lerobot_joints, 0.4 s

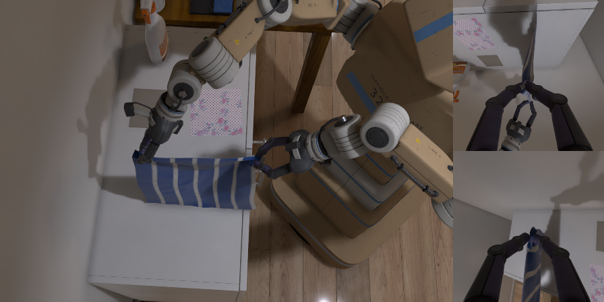R joints 131 16 -126 47 -64 22 -100, 650 -318 295, 60 -3 -80, -57 -72 -40, 0, tips 0 -6 147, 0 9 148. L joints 124 -9 -80 72 -70 -3 44, 463 -132 294, 51 -48 -72, 70 72 2, 0, tips 0 3 147, 0 -11 148. Torso joints 401. Camera 755 81 1331, -23 -26 -94, -75 67 0
{"right_j1.pos": 131.2, "right_j2.pos": 16.2, "right_j3.pos": -125.9, "right_j4.pos": 47.4, "right_j5.pos": -64.2, "right_j6.pos": 22.4, "right_j7.pos": -99.7, "right_grip.pos": 0, "right_thumb_x.pos": 0.0, "right_thumb_y.pos": -5.6, "right_thumb_z.pos": 147.1, "right_index_x.pos": 0.0, "right_index_y.pos": 9.2, "right_index_z.pos": 148.2, "left_j1.pos": 123.9, "left_j2.pos": -9.3, "left_j3.pos": -80.4, "left_j4.pos": 72.4, "left_j5.pos": -70.2, "left_j6.pos": -2.7, "left_j7.pos": 43.9, "left_grip.pos": 0, "left_thumb_x.pos": 0.0, "left_thumb_y.pos": 2.6, "left_thumb_z.pos": 146.6, "left_index_x.pos": 0.0, "left_index_y.pos": -11.5, "left_index_z.pos": 147.8, "t1.pos": 400.5}

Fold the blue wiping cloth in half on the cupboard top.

{"right_j1.pos": 129.5, "right_j2.pos": 20.0, "right_j3.pos": -130.6, "right_j4.pos": 49.1, "right_j5.pos": -70.9, "right_j6.pos": 29.0, "right_j7.pos": -105.9, "right_grip.pos": 0, "right_thumb_x.pos": 0.0, "right_thumb_y.pos": 8.7, "right_thumb_z.pos": 139.9, "right_index_x.pos": 0.0, "right_index_y.pos": -13.0, "right_index_z.pos": 137.5, "left_j1.pos": 109.3, "left_j2.pos": -5.3, "left_j3.pos": -80.0, "left_j4.pos": 89.3, "left_j5.pos": -57.0, "left_j6.pos": -14.7, "left_j7.pos": 44.5, "left_grip.pos": 0, "left_thumb_x.pos": 0.0, "left_thumb_y.pos": -9.9, "left_thumb_z.pos": 140.4, "left_index_x.pos": 0.0, "left_index_y.pos": 9.4, "left_index_z.pos": 138.1, "t1.pos": 400.5}
